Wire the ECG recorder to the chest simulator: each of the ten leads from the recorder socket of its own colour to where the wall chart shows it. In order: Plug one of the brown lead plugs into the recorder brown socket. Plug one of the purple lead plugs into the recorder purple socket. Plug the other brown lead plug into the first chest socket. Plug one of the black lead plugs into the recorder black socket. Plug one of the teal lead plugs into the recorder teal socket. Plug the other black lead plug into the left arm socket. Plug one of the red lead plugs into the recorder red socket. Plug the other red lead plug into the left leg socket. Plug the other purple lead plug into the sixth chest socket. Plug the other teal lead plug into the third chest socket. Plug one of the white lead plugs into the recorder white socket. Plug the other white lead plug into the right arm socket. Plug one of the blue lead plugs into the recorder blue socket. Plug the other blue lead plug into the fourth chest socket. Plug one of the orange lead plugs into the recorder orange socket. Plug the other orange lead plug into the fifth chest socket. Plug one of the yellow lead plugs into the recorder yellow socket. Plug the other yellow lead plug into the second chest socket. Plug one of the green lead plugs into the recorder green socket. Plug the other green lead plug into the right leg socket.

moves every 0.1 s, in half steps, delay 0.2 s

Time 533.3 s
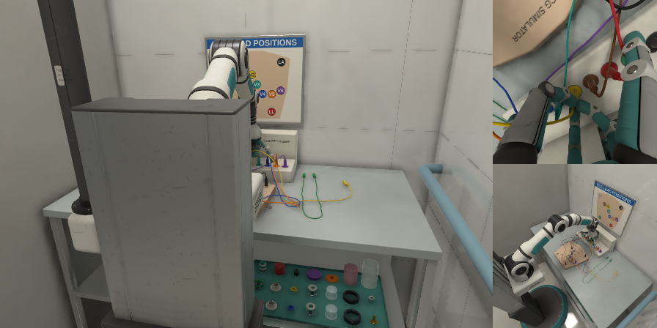C522 R498632592500600500524500597001t500492633i601467639m505506634r494508633l399467638e485525501

R503530497i493502504l506502503
Ri493503504l506502503
R503526497
R501518496i495502502l503501502
R501510496
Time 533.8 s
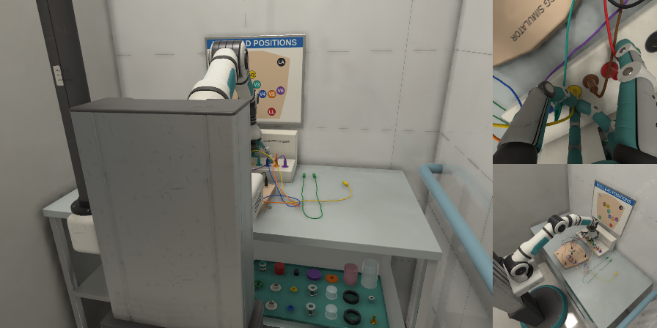C522 R499632592500600501524499597002t500491633i592470644m506506633r494508633l406469642e485526501

R503504497
R504500495l503501502
hold
hold
R501498496
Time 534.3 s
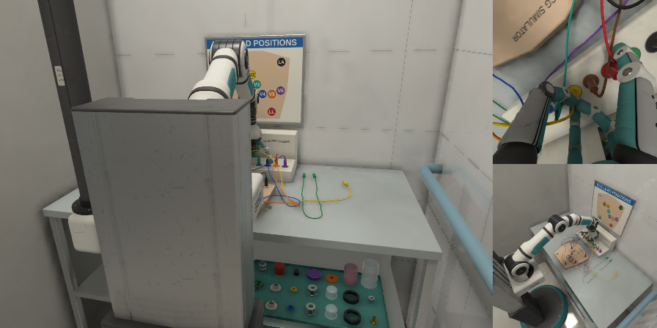C522 R499632592500600500524500597001t500492634i589471645m506506634r494508633l409470644e485525501

hold
R501498498
hold
hold
hold
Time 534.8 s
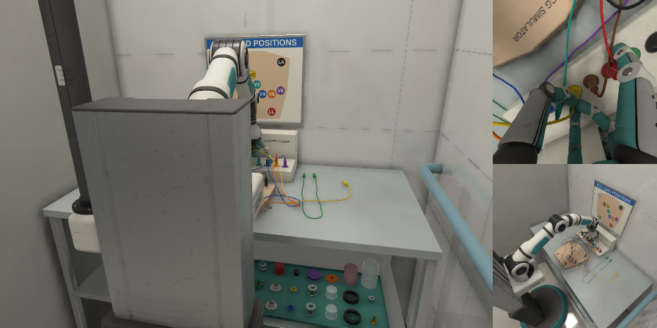C522 R499632592500600500524500597001t500492634i589471645m506506634r494508634l409470644e485525501

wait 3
Rt500514486i501500500m490488487r508488488
Rt500504492i508498496m496497493r503496493l493498497
Rt500489497i518495490m507511501r493509500l487496492
Rt500484500i517495489m510515500r491512500l483495489
Rt500483503i513496491m510515501r491513501
R501496496t500487502i506498495m507510500r493510501l489496491
Rt500494500i505498496
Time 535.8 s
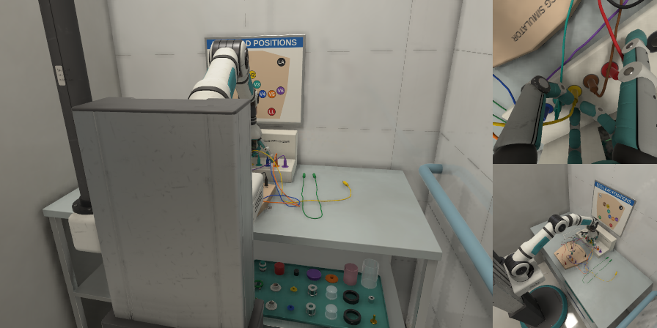C522 R499632592500600500524500597027t500478633i606466635m513518633r487517633l394466635e485525501

Rr498503500
Ri504499496
Ri504499496l499500499
R500494497
R500480497i502499498
R503456497
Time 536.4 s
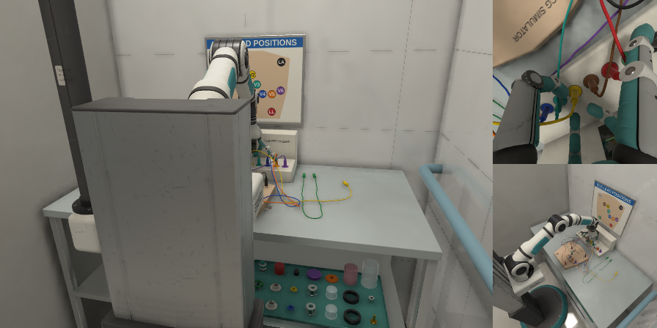C522 R499631592500600500524500597040t500472633i610465632m517522633r484523633l388463629e485525501

R503424497502502501500
R516408490502508501500i504499496
R558418473500522500500
R597442457498536499500
R620466450499546502500i502499498
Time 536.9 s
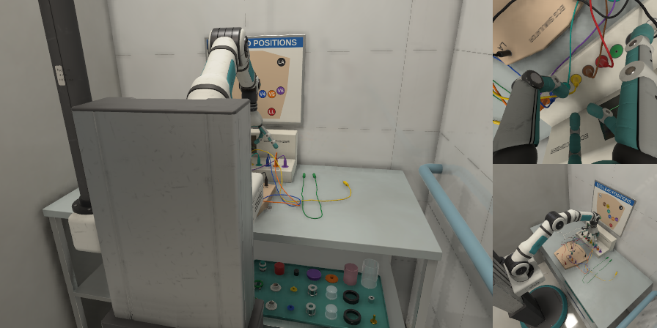C522 R503614590500600501531499595040t500472633i610465632m517523633r484523633l388464629e486515495

R624480448500548500500
R624490445500548500500
R620490443500548500500i504499496
R622490438500548500500
R622488438498548499500
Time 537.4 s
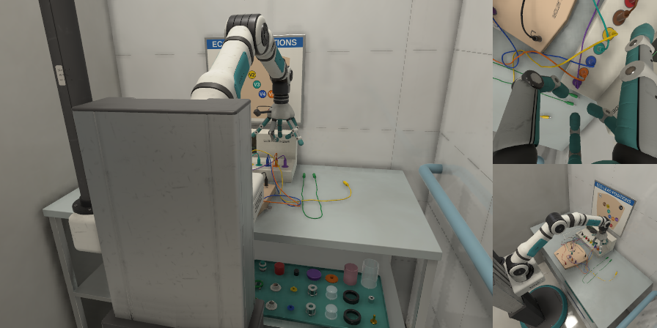C522 R536609576499600500569500573040t500472633i609464632m517523633r484523633l387464629e500509488

R623490440498548499500i503499497
R619494441500548500500
R618496443500548500500
R608494448498544499500
R585492460498534499500
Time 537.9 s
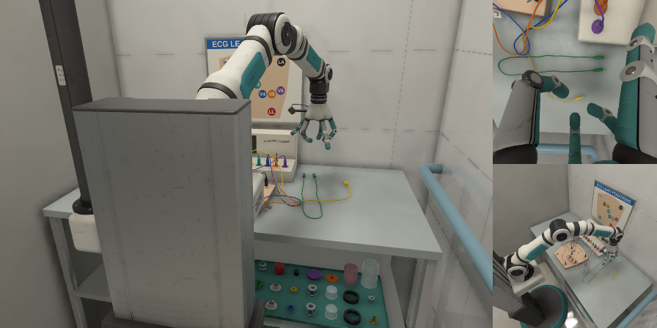C522 R568607561499600500594501535040t500472633i610465632m517523633r484523633l387464629e514511481

R556490474501522498500
R526494488501510498500
R507496495
hold
hold
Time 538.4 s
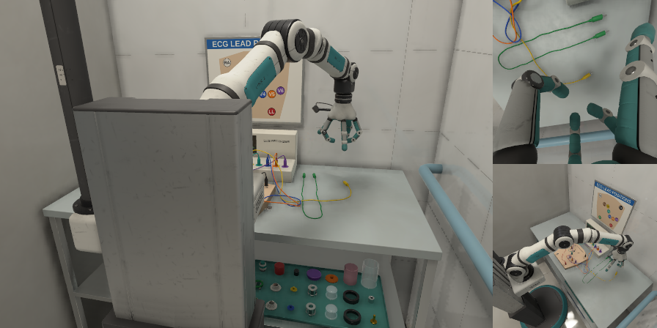C522 R582606555500600500598500518040t500472633i610465632m517523633r484523633l387464629e520514479

hold
hold
R496498499
hold
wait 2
B500498500
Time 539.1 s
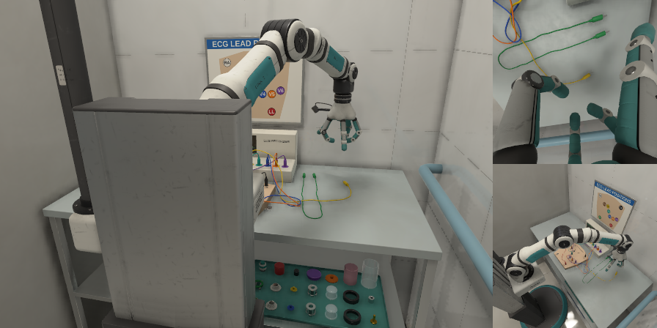C522 R582606556500600500598500518040t500472633i610465632m517523633r484523633l387464629e520514479

B500489500
B500478500
B500473500
B500481500
hold
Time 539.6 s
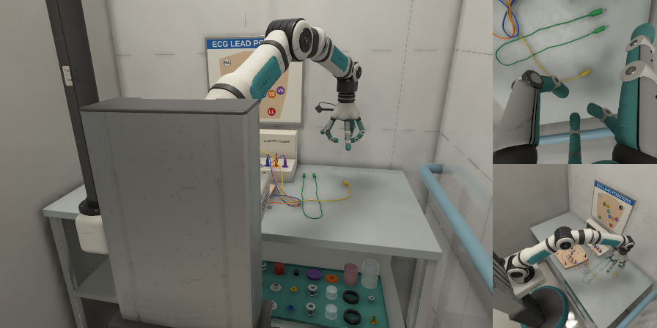C522 R589606554500600500598500518040t500472633i610465632m517523633r484523633l387464629e527514477

hold
hold
hold
hold
hold
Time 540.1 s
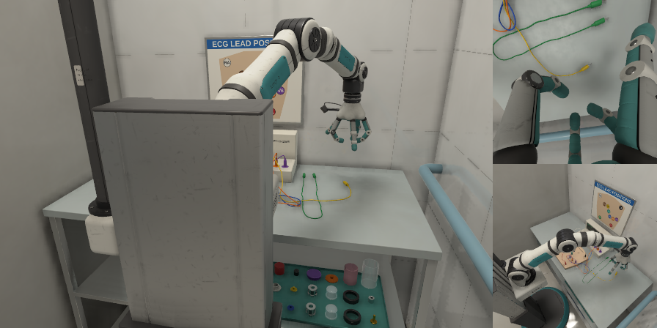C522 R590605554500600500598500518040t500472633i610465632m517523633r484523633l387464629e529514477

hold
hold
R500522506
R504548511
R505568515
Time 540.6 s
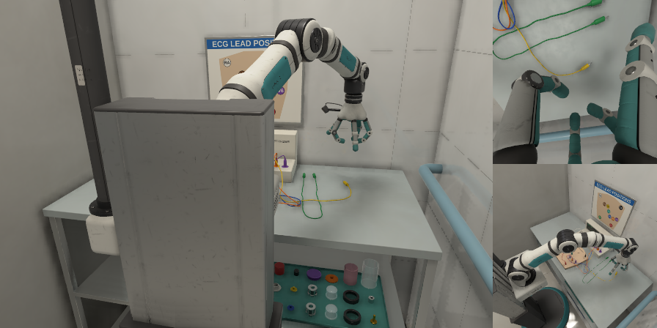C522 R591607554500600501598500518040t500472633i610465632m517523633r484523633l387464629e529515477

R506572518
R504574517
R504574517
R504574517
R501572517
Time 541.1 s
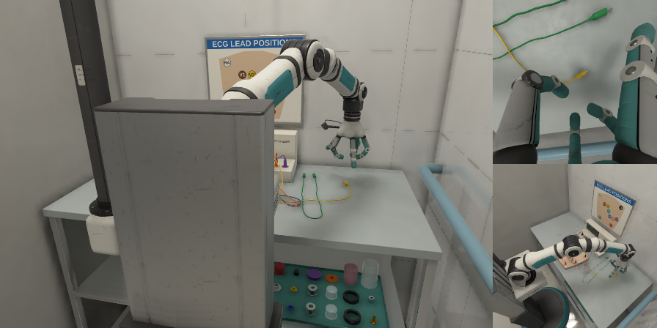C522 R592627559500600500598500518040t500472633i610465632m517523633r484523633l387464629e533529483

R502560513
R505546510
R503524505
hold
hold
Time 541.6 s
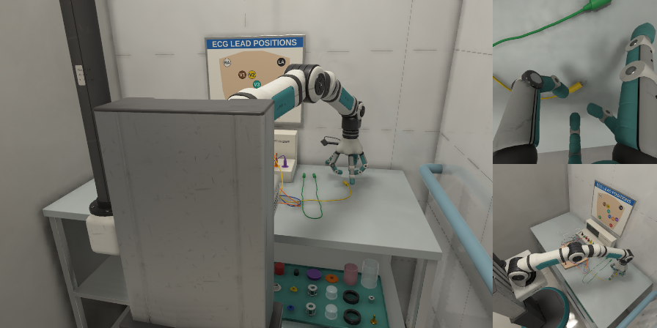C522 R594642562500600500598500518040t500472633i610465632m517523633r484523633l387464629e535543487

R498498496
hold
R500502497t500502500m498498500r501498500
R500520497500502500500t500505500m497496500r503496500
R501540496498504499500t500505500m497496500
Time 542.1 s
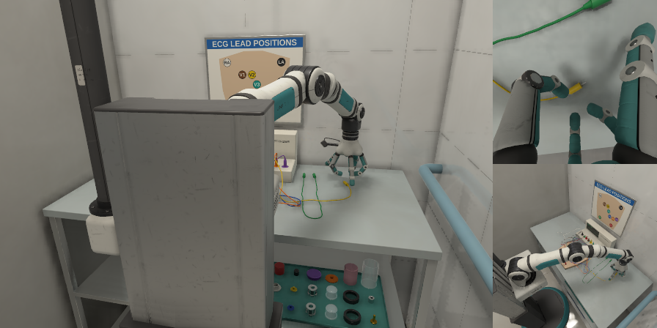C522 R594642562500600500598500518039t500472633i610465632m516522633r484523633l387464629e535543487

R500546494498504499500t500505500m497495500r503496500
R497540497t500502500m499498499r501498500
R497530497500502500500t500503498i502499498m497496498r502497498l502500502
R498522496t500501500i503499497m499499500r501499500l500499500
Rt500501499m499499499r501499499l500500501
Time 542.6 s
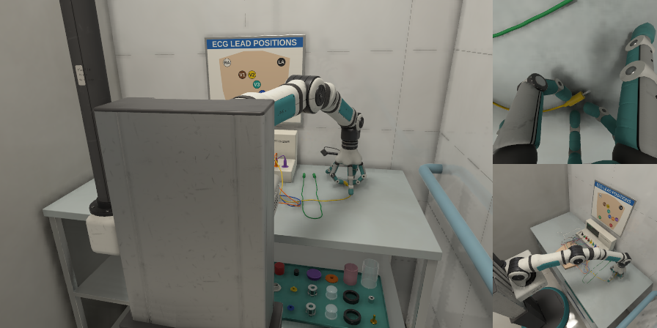C522 R594652562500600499599500515027t500479632i610465632m513517632r487518632l387464629e535550488

Rt500505498i500500499m497497498r503496498l504501503
Rt500506497i496501503m496495497r504495497l506502505
Rt500505497i493502506l508503507
R498502499t500498502i503499497m501501502r499501502l496499497
R500506497t500500504m500500503r500500503
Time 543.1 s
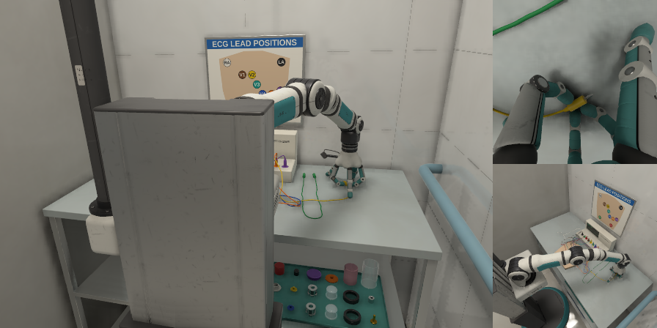C522 R594653562500600500599500515015t500485629i608465634m509512629r491513629l393465634e536551488

R498508496t500501504m499499503r501499503
Rt500503501r502497501
Rt500504501m498497501r502497501
R497508497500500500500t500499501m501501501r502496501
Rt500502499m499499499r501499499
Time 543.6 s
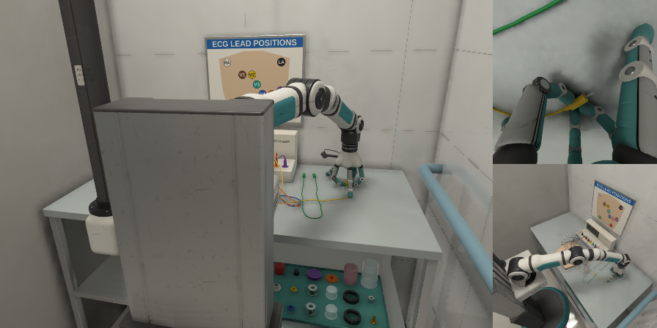C522 R594653562500600500599500515012t500486632i609465632m508511632r492512632l389464631e536551488

Rt500506495i501500499m497495495r503496495l501501501
Rt500510492i497501502m494492493r505493493l504502504
Rt500510492i495502504l507502506
Rt500509493i493502506l508502506
R498502496i493502506l508502507
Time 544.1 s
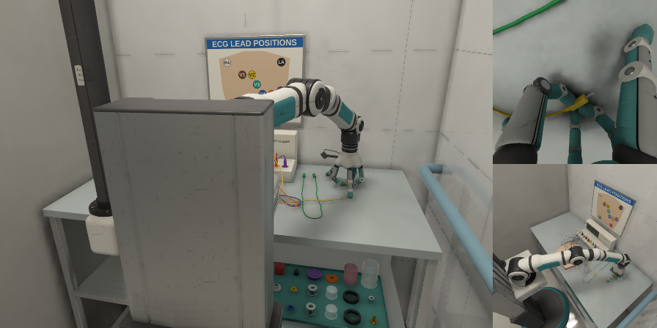C522 R594654562500600500599500515010t500487631i608465633m507510631r493511631l390465632e536551488

R498490496t500509493i493502506m495492494r505492494
R500472497
R501442498i494501504l506502505
R500412497l506502504
R500388497t500510493i498500501
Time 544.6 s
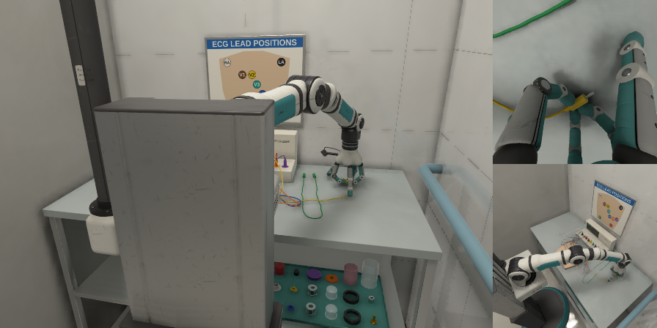C522 R594648562500600500599500515009t500487631i601467639m507510631r493510631l398467638e535547487

R498378499498496499500i496501502l502501502
R487380515497486495500l503501502
R468392534494472489500i496502502
R450420555490454481500i496502502l502501501
R437448567489442472500i495502502
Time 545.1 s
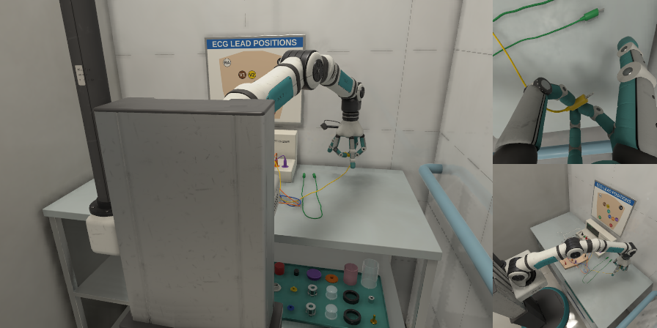C522 R591618565504600498597496526009t500487631i596469642m507510631r493511631l403468642e530531486

R430474575492434469500
R432486576495432469500i496501502l502500501
R436492574499430470500
R437492573505430470500
R440494570507436474500
